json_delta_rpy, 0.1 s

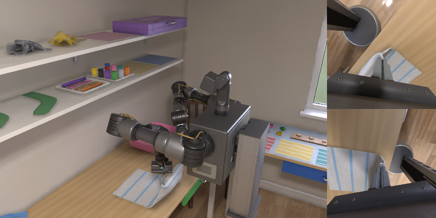R 323 -152 174, -2 -1 -100, -90 -43 3, 2. L 307 103 174, -2 1 -100, 87 49 -1, 3. Base. Camera -364 1251 1152, 47 -80 -38, -86 -51 2

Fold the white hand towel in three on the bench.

{"right": {"position": {"x": -0.6, "y": 0.0, "z": -0.7}, "grip": 0.00}, "left": {"position": {"x": -0.8, "y": 0.3, "z": -0.4}, "grip": 0.01}}
